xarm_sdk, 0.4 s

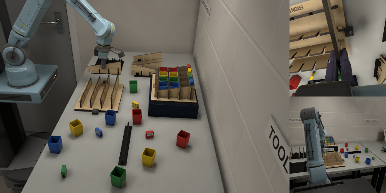R 531 -73 125, -9 0 -100, 1 100 0, 5. Base. Camera 777 -1248 731, -2 83 -55, 100 4 2
arm.set_servo_cartesian([530.6, -72.7, 125.2, 179.9, -5.0, 179.2])
arm.set_gripper_position(58)
base.move(0.0, 0.0, 0.0)

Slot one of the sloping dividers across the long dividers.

arm.set_servo_cartesian([527.4, -72.8, 112.5, 179.9, -4.9, 179.3])
arm.set_gripper_position(0)
base.move(0.0, -0.1, 0.0)
